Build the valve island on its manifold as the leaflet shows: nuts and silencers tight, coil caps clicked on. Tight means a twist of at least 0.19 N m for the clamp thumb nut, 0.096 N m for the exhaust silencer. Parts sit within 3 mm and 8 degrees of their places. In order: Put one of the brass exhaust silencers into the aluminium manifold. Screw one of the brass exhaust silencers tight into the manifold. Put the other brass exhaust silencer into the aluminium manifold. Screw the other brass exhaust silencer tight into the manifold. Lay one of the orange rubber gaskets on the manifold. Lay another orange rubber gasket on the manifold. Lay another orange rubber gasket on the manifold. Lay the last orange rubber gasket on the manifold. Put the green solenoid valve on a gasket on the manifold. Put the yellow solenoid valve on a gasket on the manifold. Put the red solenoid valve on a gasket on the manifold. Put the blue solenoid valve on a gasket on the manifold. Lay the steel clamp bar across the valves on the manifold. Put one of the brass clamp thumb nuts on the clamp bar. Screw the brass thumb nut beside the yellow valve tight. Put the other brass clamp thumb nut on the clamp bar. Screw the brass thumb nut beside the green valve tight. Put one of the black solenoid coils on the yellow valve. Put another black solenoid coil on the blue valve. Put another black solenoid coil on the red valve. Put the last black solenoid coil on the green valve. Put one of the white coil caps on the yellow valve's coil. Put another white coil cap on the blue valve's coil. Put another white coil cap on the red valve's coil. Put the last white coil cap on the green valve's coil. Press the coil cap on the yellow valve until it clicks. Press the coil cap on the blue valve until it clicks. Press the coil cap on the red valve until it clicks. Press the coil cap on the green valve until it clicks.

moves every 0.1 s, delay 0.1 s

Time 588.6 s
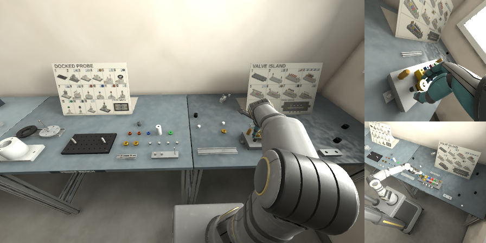C544 R590618351501600498587500549034t513516605i518562606m504562605e538548267

R502497501502448500500
R502498501501448500500
R501499502501446500500
R500499502501441501500
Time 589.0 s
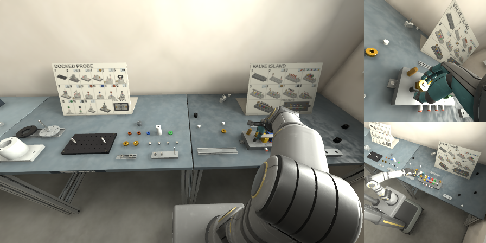C544 R590618351501600500542499591034t513516605i518562606m504562605e537548265

R500499502501435501500
R500499501501430501500
R500499501501428501500
R500500500500427502500
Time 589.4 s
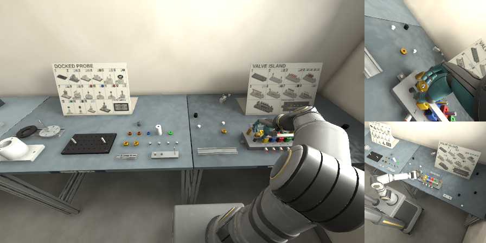C544 R589617351501600501472499596034t513516605i518562606m504562605e548549270

R500500499500427502500e554529535
R501501499500427501500
R502500499500430501500
R502500499499449501500
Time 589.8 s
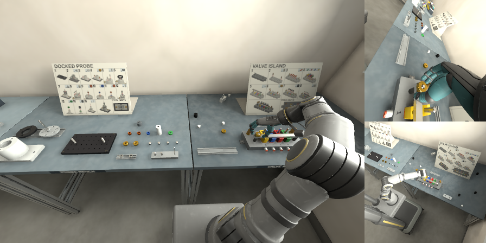C544 R588617351499600502410499543034t513516605i518562606m504562605e565557281

R501500500499471501500
R500500499499490500500
Rt500503500i500497500m500498500
R500500500t500506500i500494500m500495500
